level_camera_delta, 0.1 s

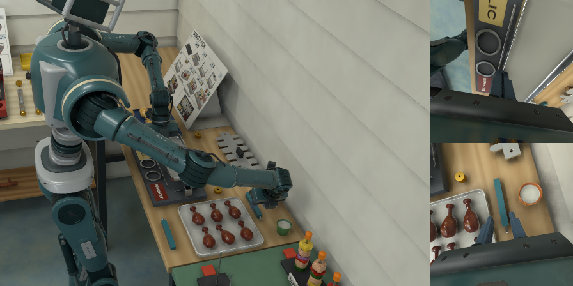R 254 1157 1368, -16 87 47, 95 1 30, 34. L -86 1125 1560, 9 96 -25, 94 0 34, 2. Base. Camera 1209, 5 56 83, 100 -9 0

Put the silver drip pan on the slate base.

R500500500 L499511501501500498498 B500500500
